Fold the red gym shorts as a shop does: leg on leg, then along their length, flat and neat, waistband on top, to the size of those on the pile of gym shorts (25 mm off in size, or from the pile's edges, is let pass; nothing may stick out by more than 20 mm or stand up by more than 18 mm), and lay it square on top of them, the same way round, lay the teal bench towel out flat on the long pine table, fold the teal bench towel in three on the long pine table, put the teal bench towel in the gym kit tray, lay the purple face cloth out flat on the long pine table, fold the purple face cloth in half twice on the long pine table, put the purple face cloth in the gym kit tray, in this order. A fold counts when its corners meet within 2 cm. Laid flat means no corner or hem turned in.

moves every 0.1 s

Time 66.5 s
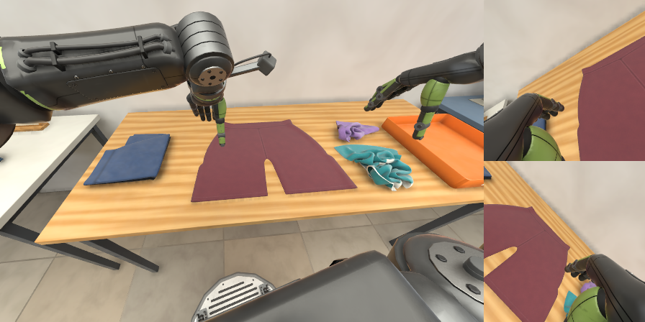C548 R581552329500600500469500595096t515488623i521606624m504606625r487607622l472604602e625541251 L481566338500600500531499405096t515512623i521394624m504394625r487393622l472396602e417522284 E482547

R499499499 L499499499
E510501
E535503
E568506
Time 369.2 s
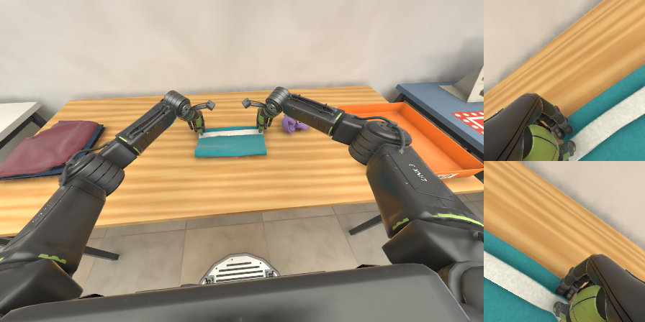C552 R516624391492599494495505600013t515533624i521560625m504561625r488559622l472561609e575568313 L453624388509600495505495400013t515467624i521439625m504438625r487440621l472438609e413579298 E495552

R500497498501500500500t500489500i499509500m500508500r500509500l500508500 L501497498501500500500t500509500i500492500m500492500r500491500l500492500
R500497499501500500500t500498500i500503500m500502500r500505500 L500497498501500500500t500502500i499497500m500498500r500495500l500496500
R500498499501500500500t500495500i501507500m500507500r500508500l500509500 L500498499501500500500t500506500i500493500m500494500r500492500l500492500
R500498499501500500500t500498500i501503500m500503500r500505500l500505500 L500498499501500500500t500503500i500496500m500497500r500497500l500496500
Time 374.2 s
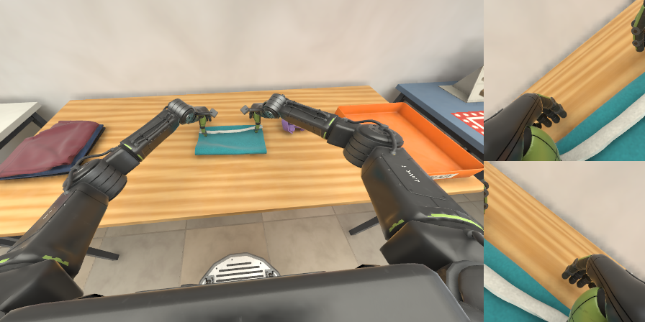C552 R509624401488598515479483596074t515502625i521591625m504591625r488592622l472593608e572570313 L458623396510598517493517402074t515498624i521409625m504409625r487409622l473411609e413583296 E495552

R499494508 L500494509t500499500
R499495508 L500495508
R500496508 L499496508
R500496509 L499496509
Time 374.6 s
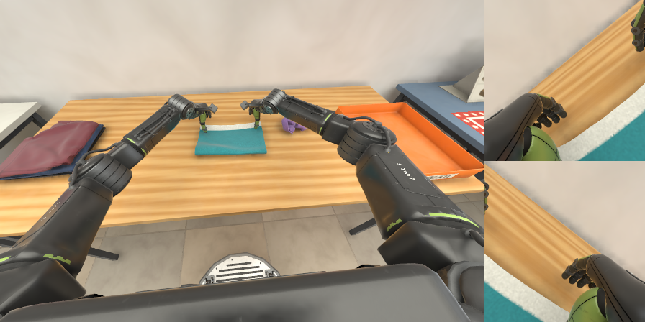C552 R509622405488598515479483596074t515502625i521591625m504591625r488592622l472593608e569569315 L458622400510598517493518402073t515497624i521409625m504409625r487409622l473411609e417580299 E495552

R499497509 L499497509
R500497507 L500498508
R500498503
hold
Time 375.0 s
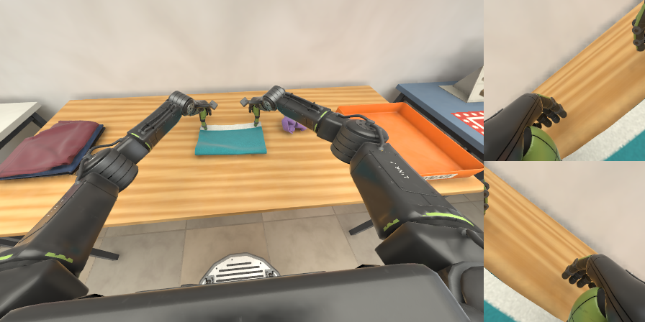C552 R509621408488598515479483596074t515502625i521591625m504591625r488592622l472593608e565569315 L458621404510598517493518402073t515497624i521409625m504409625r487409622l473411609e420578301 E495552

hold
hold
R500494499e499495500 L499494499
R500489498e500492502 L499489498
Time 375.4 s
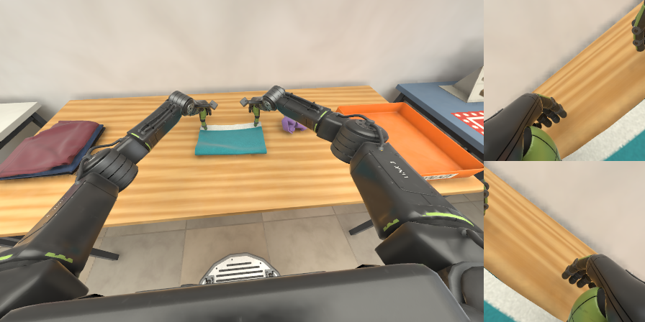C552 R508621409488598515479483596074t515502625i521591625m504591625r488592622l472593608e565568315 L458620404510598517493518402073t515497624i521409625m504409625r487409622l473411609e420578301 E495552

R501485497 L499486497
R503486496500499500500r500499500l500499500 L498486496i500501500m500501500l499497499
R504485496500496501500t500505500i500498500m500499500 L496486496499503499500
R506487495499493502500t500502500m500498500r500498500l500498501 L494487495498507499500t500499500r500501500l499498499
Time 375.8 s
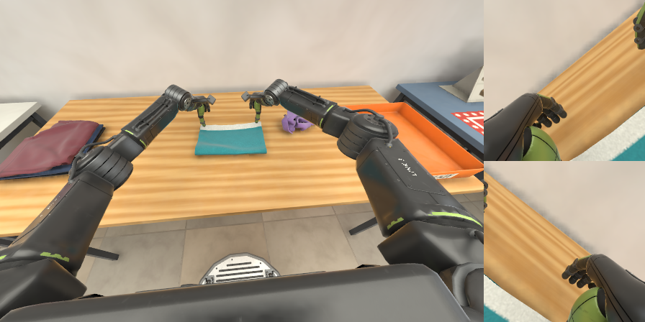C552 R509615408487598515477483596073t515503625i521590625m504591625r488591622l472592608e568565316 L457615403511598516492517402072t515497624i521410625m504410625r487409622l473410609e418576301 E495552

R512487494498490502500t500505500i500497500 L490488492498511498500t501494500i500503500m500501500
R516487491498488502500t500501500m500498500r500498500 L485488489499513497500t500498500i500502500m500502500r500502500l500499500e483494496
R522487488498487503500t500504500i500498500m500499500 L478488486499513497500t500496500i500504500
R526488486498487503500t500499500i500501500r500498500l501498500 L473488484498513497500t499500500i500501500m500501500r500502500l499499500
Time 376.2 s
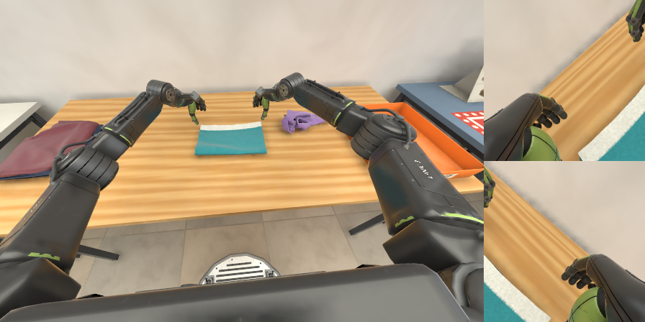C552 R516610404482598509462484591067t515507625i521588625m504589625r488589622l472591609e576564313 L451610399516598512475516404067t515493624i521412625m504411625r487411622l473410609e410574298 E495552

R531490485498487503500t500504500i500498500m500499500 L470491482497513497500t500500499m500502500
R533491484498487503500t500499500i500501500m500500499r500498500 L467493481498512497500t500499500i500501500m500501500r500502500l500501500
R535493483497488502500t500504500i500497500m500499500 L466494480498512497500t500499500i500501500m500502500
R534494483498489502500t500499500i500499500m500497500l500499500 L467495479498511497500t500498500m500501500r500502500l500501500
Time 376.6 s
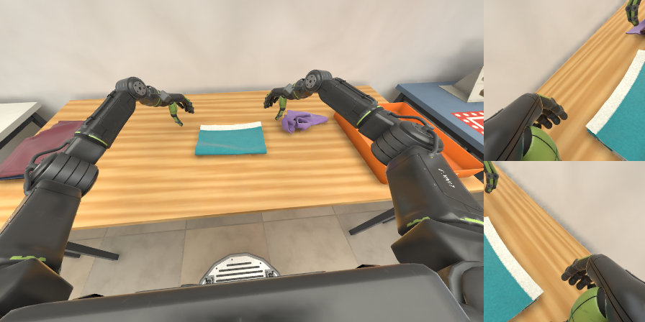C552 R530607398477597502446486583065t515508625i521587625m504588625r488587622l473589609e587566309 L437607391522597506459514410064t515492624i521414625m504413625r487413622l473411609e401574294 E495552

R532495484498491502500t500503500i500498500m500499500r500499500 L469497481498509497500t500499500m500502500
R528497486498492501500t500499500i500501500 L473499483499508498500m500501500
R517498491499495501500i500499500m500499500 L484499490t500501500
L494499496
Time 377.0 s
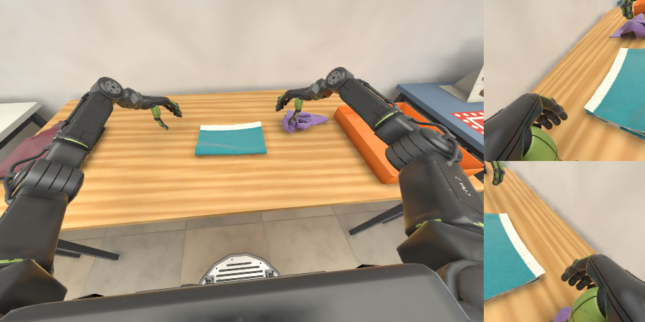C552 R541606393475597498438486577062t515509625i521586625m504587625r488586622l473588609e593567305 L426607385525597502449515415062t515491624i521414625m504414625r487414622l472412609e396575290 E495552

Ri500499500
hold
L502498498
L511498493498496501500
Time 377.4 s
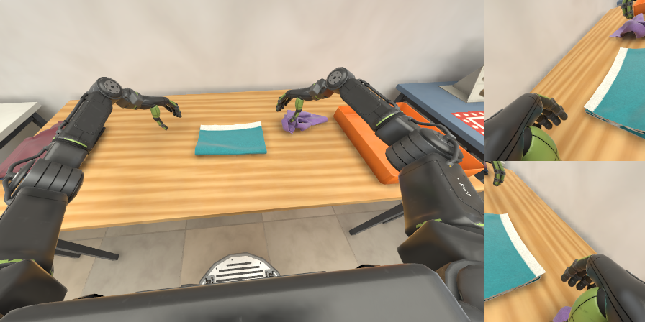C552 R541606393475597498438486577062t515509625i521585625m504585625r488586622l473588609e593567305 L426607385525597502449514415063t515492624i521414625m504414625r487414622l472412609e396575290 E495552

L520499487496492503500
L527500483495490504500
L531501482494488503500e494500495
Re499496502 L532502481493487503500
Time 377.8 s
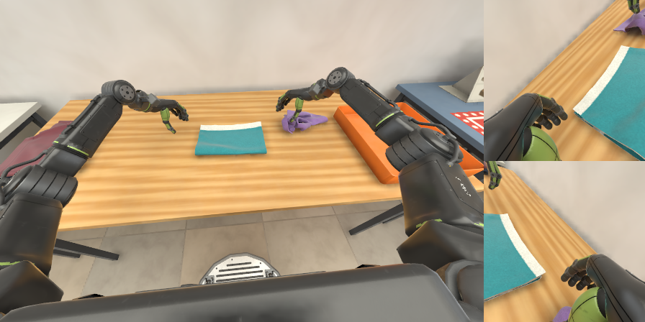C552 R541606393475597498438486577062t515509625i521585625m504585625r488586622l473588609e593567305 L437607378520598498462506408063t515492624i521414625m504414625r487414622l472412609e393576287 E495552

L531503481493486504500
L530504481492485505500
L528505481492484504500
L525506481492484504500
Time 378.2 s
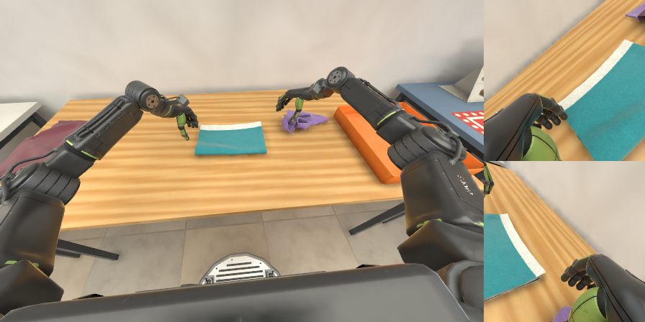C552 R541605393475597498438486577062t515509625i521585625m504585625r488586622l473588609e593566305 L449610370515598490483493402063t515492624i521414625m504414625r487414622l472412609e394575288 E495552

L521507482492485504500
L517507484494488503500
L512509485496492502500
L509510486498496501500
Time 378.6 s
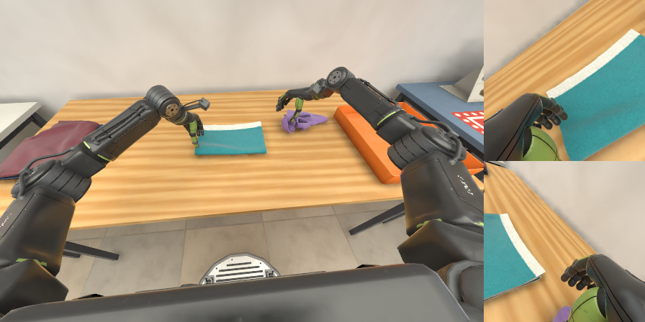C552 R541606393475597498438486577062t515509625i521585625m504585625r488586622l473588609e593566305 L457613363513598484501484401063t515492624i521414625m504414625r487414622l472412609e398577291 E495552

L508512487499499501500
L505512490
L503509492
L501505495
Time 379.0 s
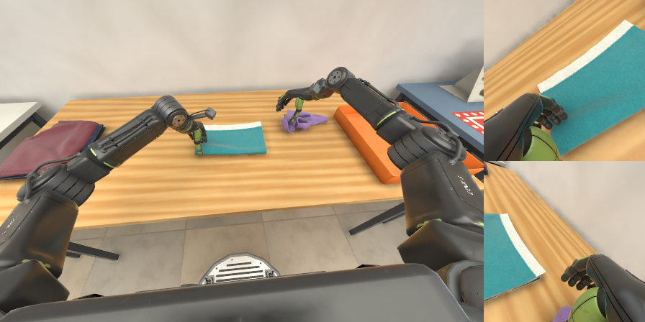C552 R541605393475597498438486577062t515509625i521585625m504585625r488586622l473588609e593566305 L459618359512598483502483401063t515492624i521414625m504414625r487414622l472412609e398580290 E495552

hold
hold
hold
L499500497
L500502495
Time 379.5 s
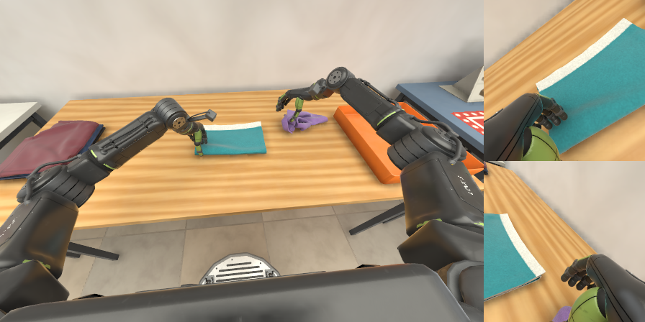C552 R541606393475597498438486577062t515509625i521585625m504585625r488586622l473588609e593566305 L459619358512598483502483401063t515492624i521414625m504414625r487414622l472412609e398580289 E495552

L500504494
L500504494
L500504494
L500504494
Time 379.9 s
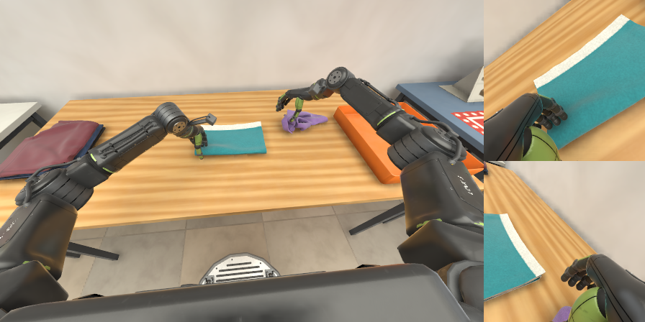C552 R541605393475597498438486577062t515509625i521585625m504585625r488586622l473588609e593566305 L460621356512598483502483401063t515492624i521414625m504414625r487414622l472412609e397581288 E495552

L500504495
L500504495
L499504495
L499505495
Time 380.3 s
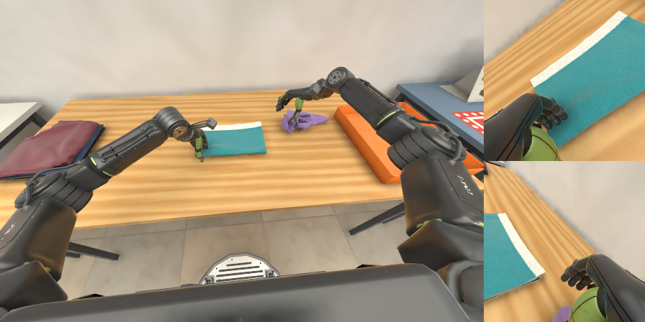C552 R541605393475597498438486577062t515509625i521585625m504585625r488586622l473588609e593566305 L460623354512598483502483401063t515492624i521414625m504414625r487414622l472412609e396582287 E495552

L500505495
L500505496
L500504497i500501500
Lm500501500
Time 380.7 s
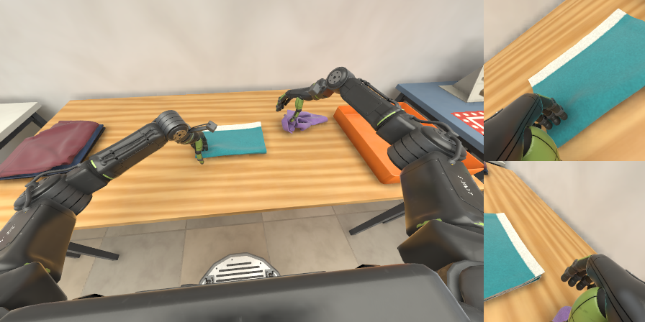C552 R541605393475597498438486577062t515509625i521585625m504585625r488586622l473588609e593566305 L460625354512598484502484401063t515492624i521414625m504414625r487414622l472412609e396583286 E495552

hold
hold
L500497497r501500500
L500492497
L500488498
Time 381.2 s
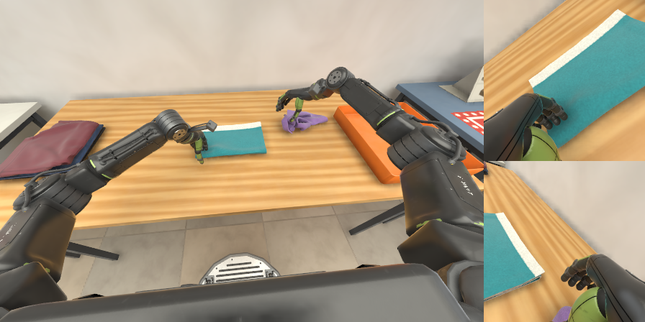C552 R541606393475597498438486577062t515509625i521585625m504585625r488586622l473588609e593566305 L460623353512598484502483401063t515492624i521414625m504414625r488414622l472412609e396583286 E495552

L500485499e499491504
L499484499500501499500
L498484500501503499500r499500500
L494484501504508498500
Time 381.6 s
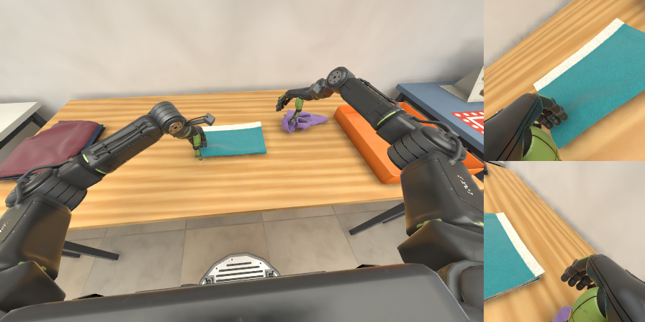C552 R541605393475597498438486577062t515509625i521585625m504585625r488586622l473588609e593566305 L460617353513598484500483401062t515492624i521415625m504415625r488414622l472412609e395580287 E495552

L488484504506512497500
L481486507506513496500
L475487510506514495500
L469488513506514495500
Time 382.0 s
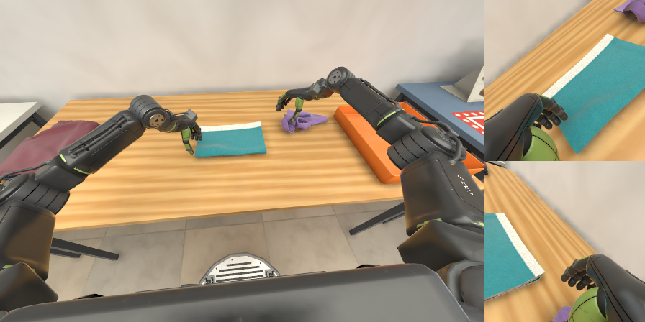C552 R541605393475597498438486577062t515509625i521585625m504585625r488586622l473588609e593566305 L453612356515598490480493402062t515492624i521415625m504415625r487414622l472412609e388577282 E495552

L465489515506513496500
L464491515506511497500
L464492515506511497500
L466493514505510497500
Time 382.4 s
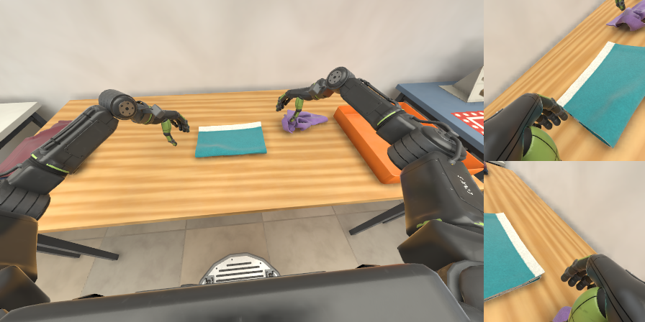C552 R541605393475597498438486577062t515509625i521585625m504585625r488586622l473588609e594566305 L438608364519598495463503407062t515492624i521415625m504415625r487414622l472412609e384576277 E495552

L471495512504508497500
L483497507
L495498502501502500500
L500498499
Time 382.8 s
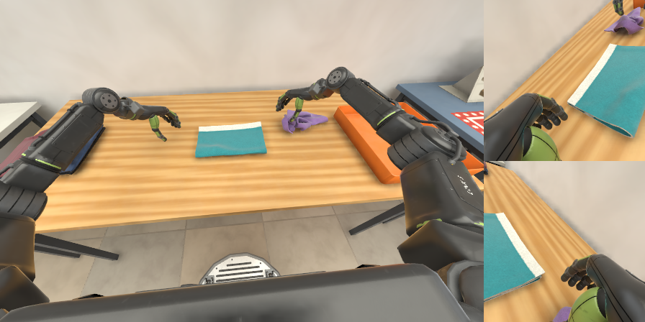C552 R541605393475597498438486577062t515509625i521585625m504585625r488586622l473588609e594566305 L430607368522598497456507410062t515492624i521415625m504415625r487414622l472412609e384575277 E495552

hold
R499499499 L502499498500499500500
R495499499498503499500 L510500497499497501500
R490499499497507497500 L518500496497496502500
